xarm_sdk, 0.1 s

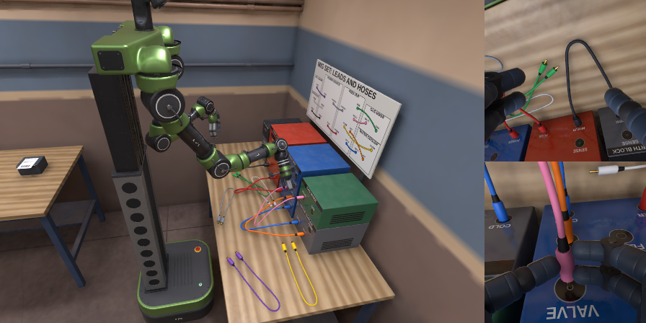R 644 -102 194, 25 0 -97, -1 100 0, 8, tips 0 -12 128, 12 13 131, -12 13 130. L 331 394 275, 19 -9 -98, 42 91 0, 70, tips 0 44 144, 12 -43 145, -12 -43 145. Base. Camera 164 -1067 1061, 19 80 -56, 98 -20 4
right.set_servo_cartesian([644.0, -102.1, 194.2, 179.9, 14.3, -179.3])
right.set_gripper_position(55)
right.move_thumb(0.0, -12.4, 128.1)
right.move_index(11.5, 13.0, 130.5)
right.move_middle(-11.5, 12.7, 130.1)
left.set_servo_cartesian([331.3, 393.5, 274.9, -180.0, 12.0, 155.0])
left.set_gripper_position(475)
left.move_thumb(0.0, 44.4, 143.9)
left.move_index(11.5, -43.0, 145.2)
left.move_middle(-11.5, -43.2, 145.0)
base.move(0.0, 0.0, 0.0)

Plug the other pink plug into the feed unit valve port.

right.set_servo_cartesian([646.1, -101.9, 194.5, 179.9, 14.3, -179.3])
right.set_gripper_position(0)
right.move_thumb(0.0, -8.5, 126.1)
right.move_index(11.5, 9.1, 128.6)
right.move_middle(-11.5, 10.0, 128.5)
left.set_servo_cartesian([331.5, 393.6, 274.8, -180.0, 12.0, 155.0])
left.set_gripper_position(476)
left.move_thumb(0.0, 44.5, 143.9)
left.move_index(11.5, -43.1, 145.1)
left.move_middle(-11.5, -43.3, 144.9)
base.move(0.0, -0.1, 0.0)
